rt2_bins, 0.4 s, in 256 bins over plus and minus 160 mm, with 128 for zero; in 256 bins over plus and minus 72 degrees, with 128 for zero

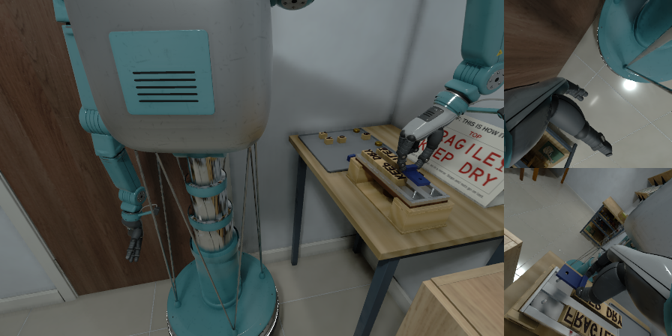R -94 -523 943, -1 1 -100, -23 97 1, 12, tips 15 28 124, 15 65 125, 7 45 63. L -74 279 542, -82 -3 -57, -54 -29 79, 96, tips 15 12 123, 21 -106 124, 4 -106 125. Base. Camera -648 -204 1268, 85 8 -52, 8 -100 -3

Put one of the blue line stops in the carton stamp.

0 130 128 119 127 132 131 255 128 128 128 128 128 128 128 128 128 128 128 128 128 128 128 0 128 128 128 128 128 128 128 128 128 128 128 128
